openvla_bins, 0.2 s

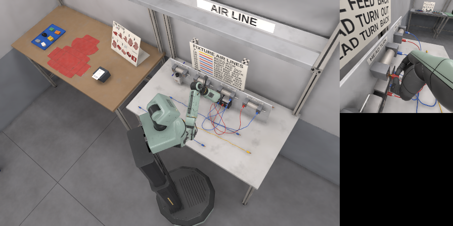R 374 -136 2045, 33 3 94, 78 55 -29, 0, tips 23 41 129, 24 67 131, 8 54 76, -13 52 68. Base. Camera 1925, -15 -49 -86

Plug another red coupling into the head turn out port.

129 127 128 128 128 128 0 128 128 128 128 128 128 128 128 128 128 128 128 128 128 128
